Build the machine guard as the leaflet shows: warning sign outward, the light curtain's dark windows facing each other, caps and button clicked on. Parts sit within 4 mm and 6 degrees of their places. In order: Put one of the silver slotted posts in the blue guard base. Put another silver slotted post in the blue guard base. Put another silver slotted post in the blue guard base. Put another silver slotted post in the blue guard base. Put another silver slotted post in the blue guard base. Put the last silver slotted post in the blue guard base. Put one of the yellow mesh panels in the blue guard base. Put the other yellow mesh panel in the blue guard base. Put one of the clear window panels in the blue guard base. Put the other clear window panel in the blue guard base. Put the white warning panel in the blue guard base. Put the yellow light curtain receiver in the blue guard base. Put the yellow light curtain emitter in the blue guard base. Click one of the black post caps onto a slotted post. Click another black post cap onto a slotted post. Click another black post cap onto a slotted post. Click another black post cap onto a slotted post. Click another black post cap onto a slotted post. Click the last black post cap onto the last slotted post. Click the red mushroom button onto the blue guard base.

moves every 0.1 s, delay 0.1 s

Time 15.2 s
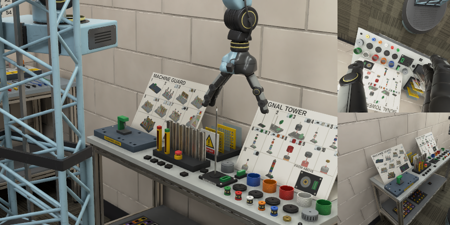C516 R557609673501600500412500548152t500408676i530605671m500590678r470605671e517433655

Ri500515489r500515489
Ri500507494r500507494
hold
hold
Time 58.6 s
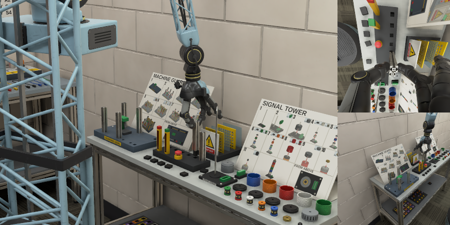C516 R527649762508599507576490564014t500480675i530606671m500517677r470606671e488471739

R482486526i500495502m500478490r500495502
R476488536i500496502r500496502
R470491545499500500500i500496502r500496502
R466493550i500495502r500495502
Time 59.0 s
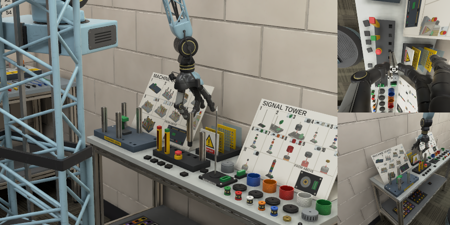C516 R520644772507600506576490564014t500480675i530600674m500517677r470600674e477469745

R464494552
R465495552500500500500
R465497552e447518521
R466500551e452520518
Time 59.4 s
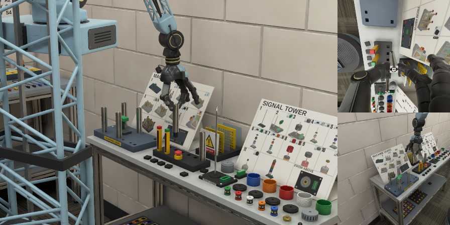C516 R506641793507600505576491564014t500480675i530595676m500517677r470595676e454473755

R466500548500500500500
R473501539
R479502531500500500500
R487504521
